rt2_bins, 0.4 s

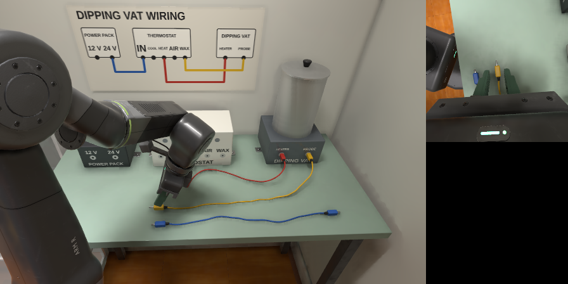R 393 54 54, -19 38 -90, 90 44 0, 28. Camera 43 -270 593, 71 35 -61, 45 -89 2

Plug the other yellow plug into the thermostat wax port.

0 127 129 120 128 128 132 190
